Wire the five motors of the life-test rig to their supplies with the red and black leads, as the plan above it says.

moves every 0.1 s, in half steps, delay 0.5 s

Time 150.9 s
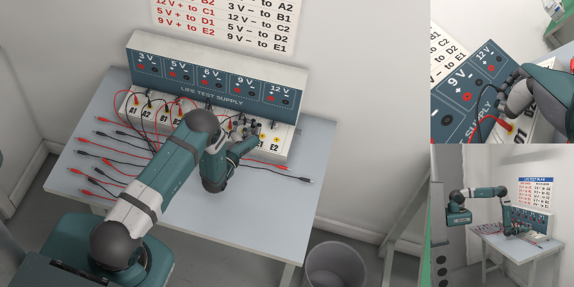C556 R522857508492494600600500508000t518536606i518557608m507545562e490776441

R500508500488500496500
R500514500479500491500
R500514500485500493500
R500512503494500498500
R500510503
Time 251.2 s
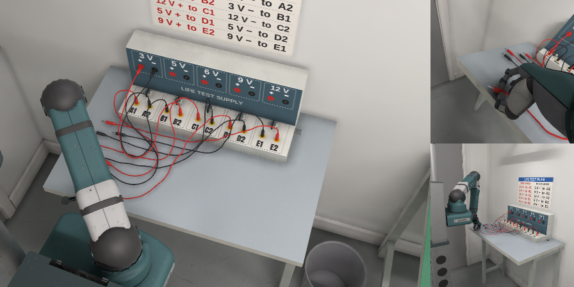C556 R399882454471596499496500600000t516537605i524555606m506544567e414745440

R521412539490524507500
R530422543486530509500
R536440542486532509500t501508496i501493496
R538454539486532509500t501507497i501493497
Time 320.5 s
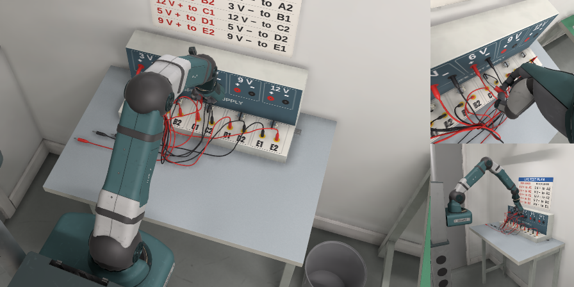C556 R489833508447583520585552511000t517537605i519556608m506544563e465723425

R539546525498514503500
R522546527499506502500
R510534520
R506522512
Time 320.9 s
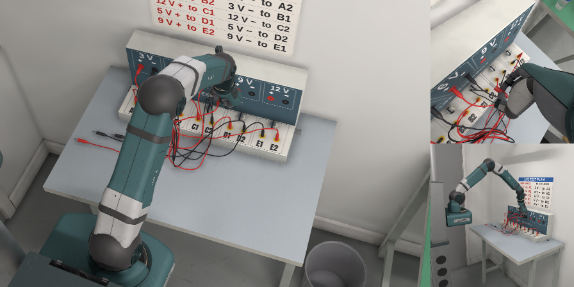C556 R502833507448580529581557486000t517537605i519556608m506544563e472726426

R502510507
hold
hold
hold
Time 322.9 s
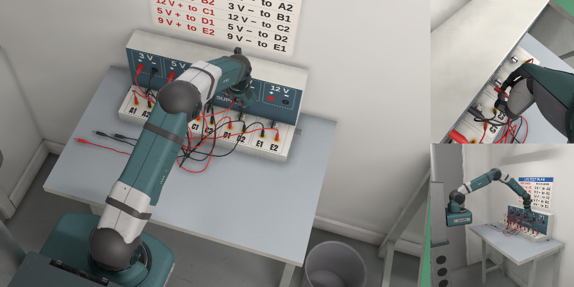C556 R512846518451580534579558480000t517537605i519556608m506544563e478742435

hold
hold
hold
R504500511502506501500t502517490i503484489m500501500
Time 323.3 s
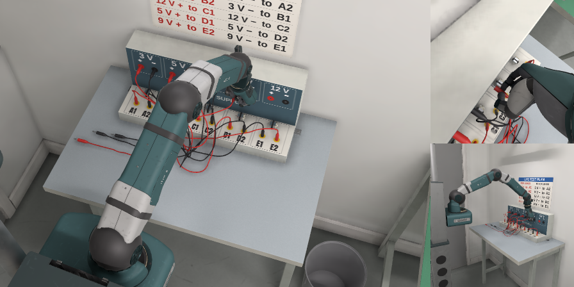C556 R513845520451580535579558480000t517537605i519556608m506544563e479743436

R505500516500512503500t502513493i503487492
R503500512499510502500t501504498i501495498m500500501
R502500501t501499500i500501500m500499500
R497500485500500500500t501496500i500503500
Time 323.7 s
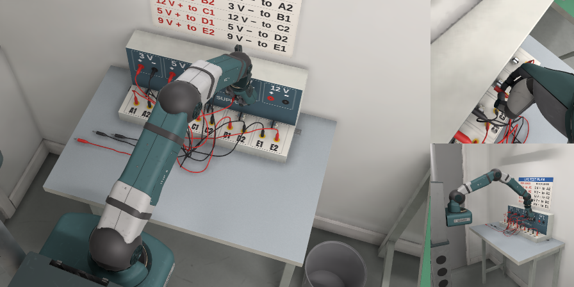C556 R513845520451580535579558480000t518537605i519556608m506544563e479743436

R492502471t501495500i500505499
R492502474
R498500489t500504501i500495500m500499512
Rt500504501i500496501
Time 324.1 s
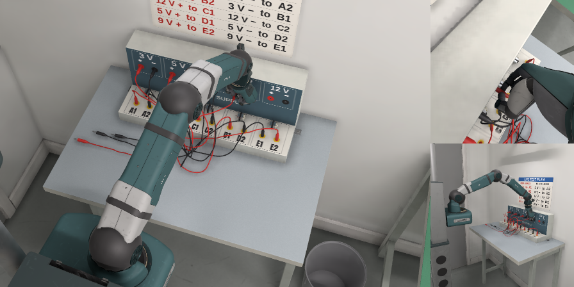C556 R513845521452579537577559475000t517537606i519556608m506545563e479745437

R502500504i500495500
Rt500503500i501495500
Rt500497500i501495500
R500502500t500500498i500498498
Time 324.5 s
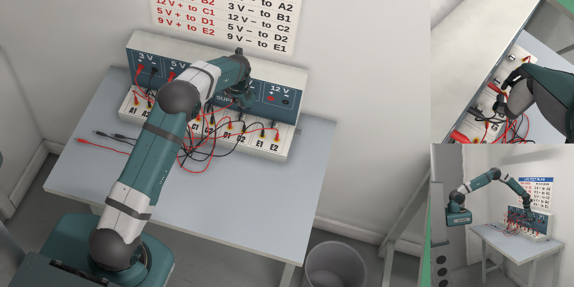C556 R512845517452579537577559475006t518532606i519561607m506544563e478741435

R500502503t501508495i501493494m500500498
R499500504t502516491i503488491m500500497
R502498507t502517490i503486490m500500497
R505500514t503518490i504484490m500500497
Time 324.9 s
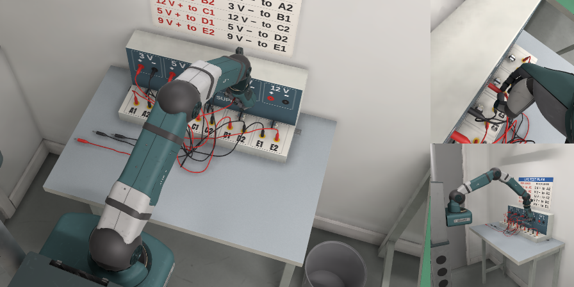C556 R512845517452579537577559475000t518536607i519555608m506543574e478741435

R507500518i504484489m500500497
R509496522i504483489m500500497
R509498524t504517490m500500497
R507498520
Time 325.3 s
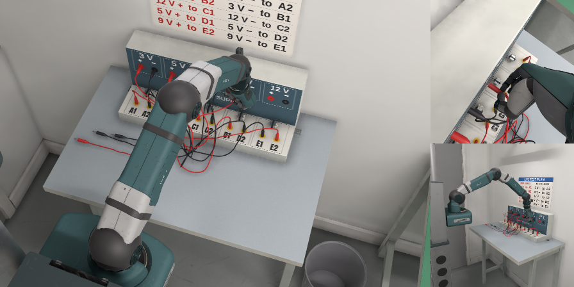C556 R512845518452579537577559475000t517536606i519554607m507543572e478742435

Rm500500498
R505498516t505511493i503489492m499500500
R503498512t504500499i500502498m500501503
R503498510t503492501i499511500m500500505
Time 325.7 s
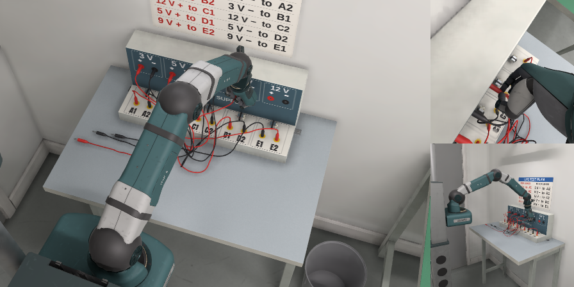C556 R513846519451579537577559475000t515537606i519554608m507543569e479744436

R502498504t503491501i498512500m500500503
R498502493t502491501i499511500m500500502
R497498488t501496500i500504500m500500502
R497498490t500499500m500500503
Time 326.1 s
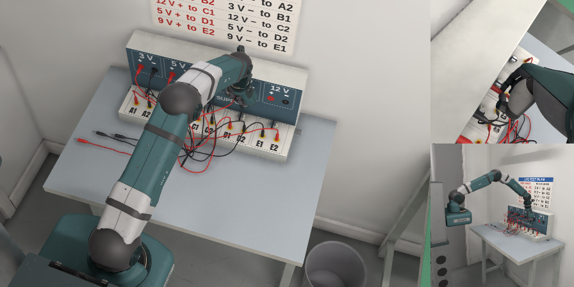C556 R513845520452579537577559475000t514537606i519554608m506543567e479744436

Ri500499500
hold
Rm500500501
hold
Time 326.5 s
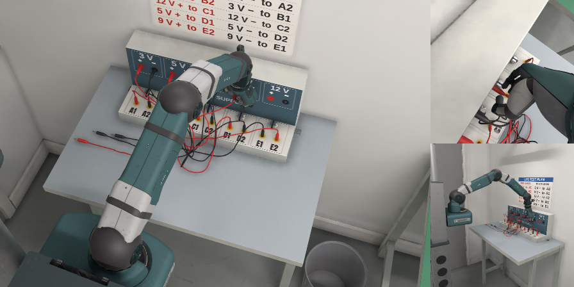C556 R513845520452579537577559475013t518528606i517567607m506544571e479743436

hold
R507486490500502500500t500501500i500499500
R510468480500504500500t500505498i500495498m500500498
R495454464t500502499i500498499m500500499
R472450451500498500500t501505498i501495498m500500498
R443454446501492498500t500498501i500501501m500500501
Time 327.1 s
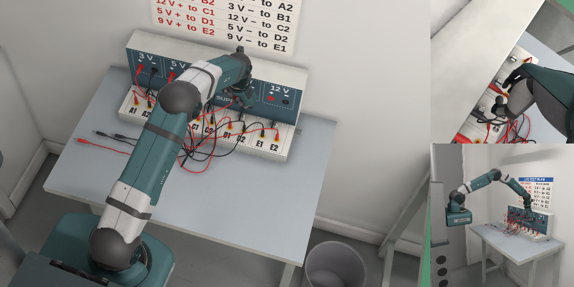C556 R513845519452579537577559475013t517528606i517567607m506543574e479742436

R422466451502484497500
R414484465504474495500
R415502480506468492500
R420514492507466490500
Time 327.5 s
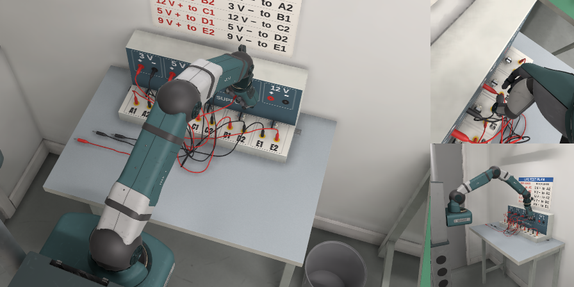C556 R513839515452579538577559474008t518531605i518564606m506543573e478736432

R427518497507464490500
R433522499507464490500
R434522500510466490500
R433522502510466490500
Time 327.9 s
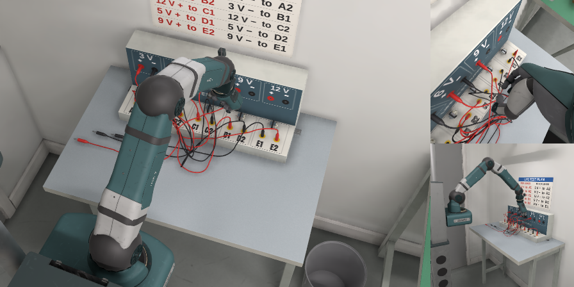C556 R498832505450579535581557485010t518529606i518564607m506543574e469723423

R433520502510466490500
R435520503510466490500
R436520502510466490500
R434520500510466490500
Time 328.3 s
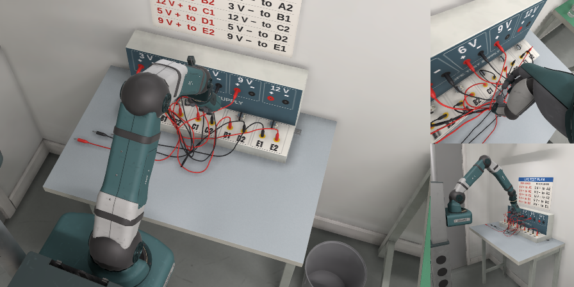C556 R483836503448581526585551510010t518529606i518565607m506543574e463720422

R430522502511466488500
R432520503511466488500
R433520502511468488500
R432520501511468488500
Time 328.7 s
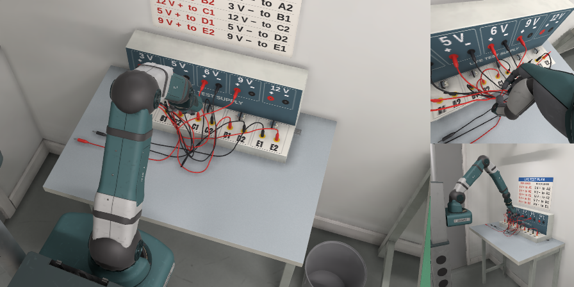C556 R469841503449584519583543535010t518529606i518565607m506543574e458719423

R430520499511466488500
R432518501511468488500
R433520502511468488500
R433522502511468488500
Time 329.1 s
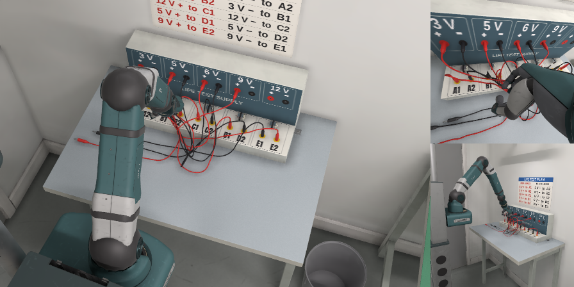C556 R455845504453587512574532559010t518529606i518565607m506543574e452720426

R432524501513468487500
R431538498514468488500
R431552498514470488500
R444568498510476490500
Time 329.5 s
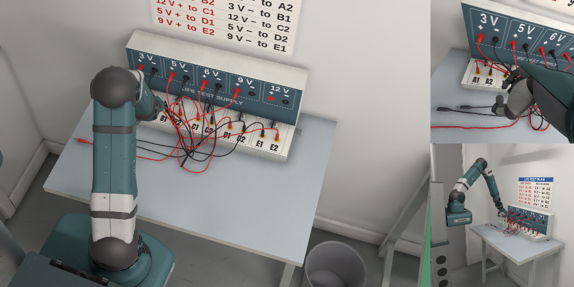C556 R441850504458590509559520578010t518529606i518565607m506543574e446723429

R461576498508484493500
R478570499504492498500
R491558498503496500500
R498542499
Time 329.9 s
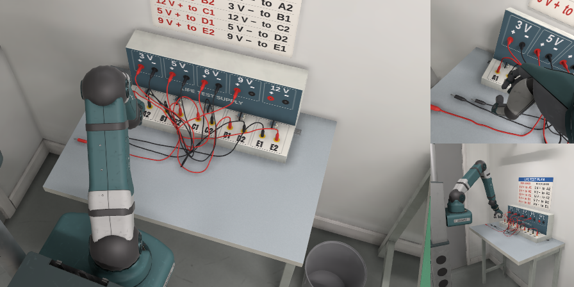C556 R428856504465593508540507591010t518529606i518565607m506543574e440727433

R501528498500500500500
R501514498
hold
hold
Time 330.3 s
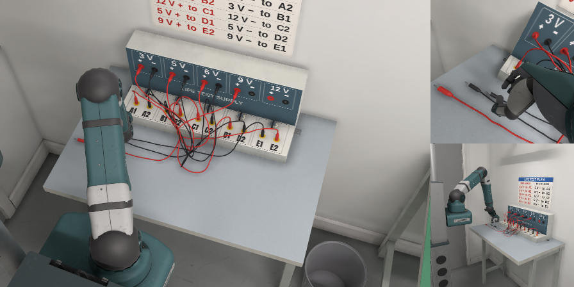C556 R419873504469595508527500596010t518529606i518565607m506543574e434742443

hold
hold
R503510512498492493500
R506520522498486486500
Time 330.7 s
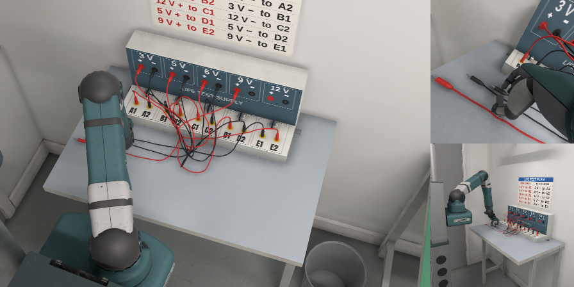C556 R419878504469595508527500596010t518529606i518565607m506543574e434745445

R505524519497490490500
R504520511t500505500i500496500
R502512504
R502508501t500501500i500496500
Rt500499500i501496500
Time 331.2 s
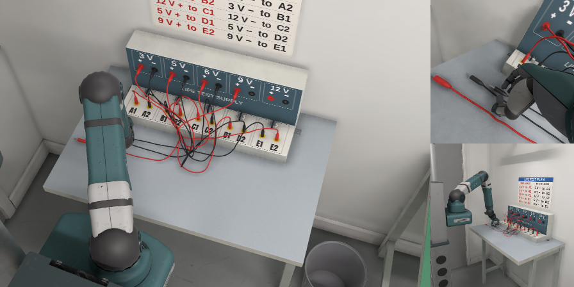C556 R419879505472596506523500597010t518529606i518565607m506543574e434746445

R500508503i500496501
Rt499499501i500496500
Ri500495500
Ri501495500
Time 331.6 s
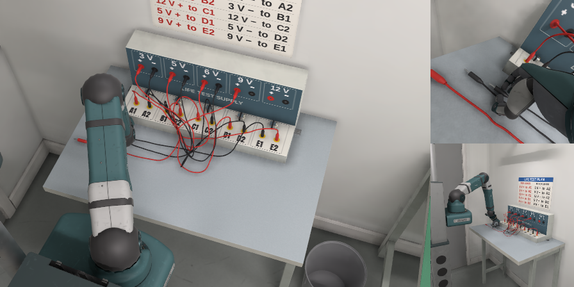C556 R420882507475597505520500598007t518530606i518561607m506543574e434749447

R500506503i501495500
Ri501495500
Ri500498500
Rt500505500i501495497m500500499
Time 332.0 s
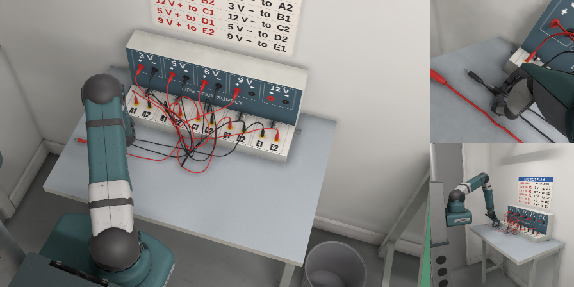C556 R420883507475597505520500598006t518529605i518557608m506543574e434749447

Rt500511497i502491493m500500497
R500504503t501516494i503487490
R499498504i503486491m500500497
R498486506t500514493i503485490m500500497
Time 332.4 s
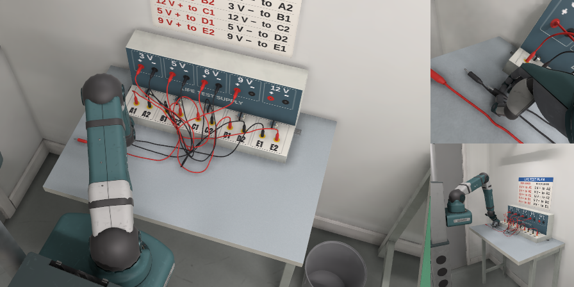C556 R420883507475597505520500598004t518529605i519552608m506543574e434749447

R498470503t501514492i504484489m500500497
R500446497t501514492m500500497
R501424496
R505408496m500500497
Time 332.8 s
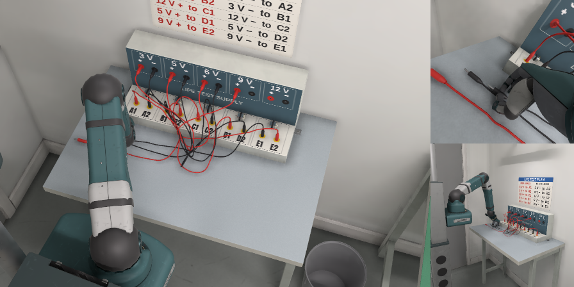C556 R420882507475597505520501598000t519533606i519552608m507544571e434749447

R515402497497506500500
R530402497495512504500m500500497
R547408501491520508500
R560422500488526509500
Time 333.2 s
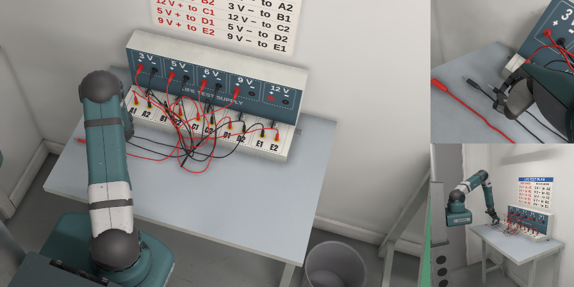C556 R420874507475597505520500598000t519534607i519552609m507544568e435744444

R570438498487530510500m500501499
R572454497489532512500
R572464497489532512500
R572470497489532512500
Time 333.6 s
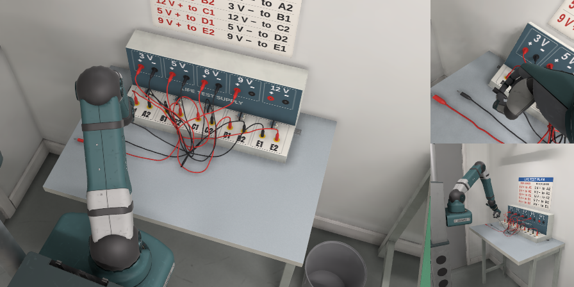C556 R424853507473596505526503596000t519534607i519552609m507544564e437728433

R574476496489532512500
R575482494489532512500
R576486495490532510500
R576488495490532510500
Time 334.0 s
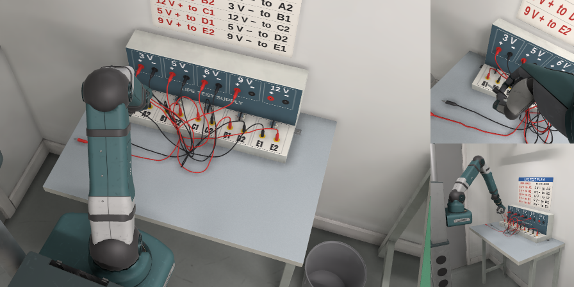C556 R438840506466594504547514587000t519534607i519552609m507545563e444719424

R576494495490532510500
R576498495490532510500
R576500495490534510500
R575498497492534511500
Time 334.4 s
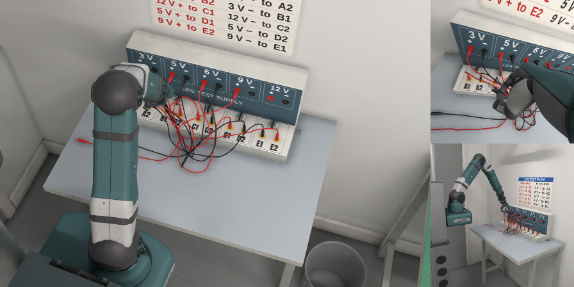C556 R453835505459591505565525572000t519534607i519552609m507545563e450716420

R575500497493532510500
R574500496493532510500
R575498494492534511500
R575498494490534510500
